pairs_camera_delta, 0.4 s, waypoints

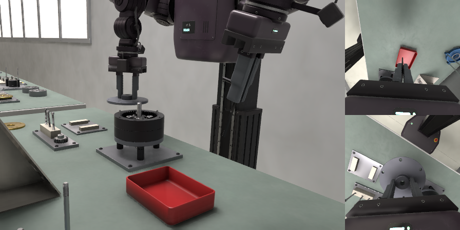R -144 -64 974, -4 98 21, 96 9 -26, 38. L 104 -34 488, -23 90 38, -66 14 -74, 5. Base. Camera 293, 4 -97 -22

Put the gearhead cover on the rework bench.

R: position x=-6 y=+58 z=+25 rotation rx=+0.2 ry=+2.7 rz=+0.8 grip=-10 | L: position x=+0 y=+1 z=+0 grip=-5 | base forward=+0 left=+0 turn_left=+0.0
